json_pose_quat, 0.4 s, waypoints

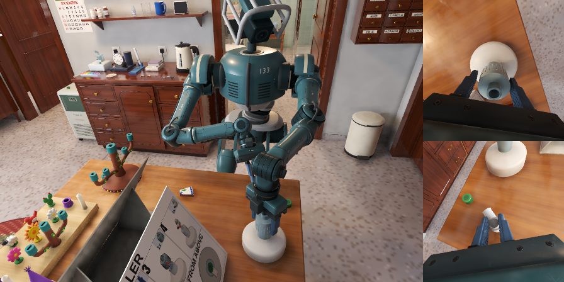R 412 70 64, 59 34 -74, 49 -87 0, 20. L 638 114 103, 0 0 -100, 64 77 0, 64. Base. Camera 1144 131 723, -80 -25 -55, -25 97 -7
{"right": {"position": [0.412, 0.070, 0.064], "rotation": [0.094, -0.901, -0.237, -0.351], "gripper": 0.020}, "left": {"position": [0.638, 0.114, 0.103], "rotation": [0.000, 0.341, 0.940, -0.001], "gripper": 0.064}, "base": [0.000, 0.000, 0.000]}

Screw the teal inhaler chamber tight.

{"right": {"gripper": 0.000}, "left": {"position": [0.639, 0.114, 0.103], "rotation": [0.000, 0.348, 0.938, -0.001], "gripper": 0.012}}
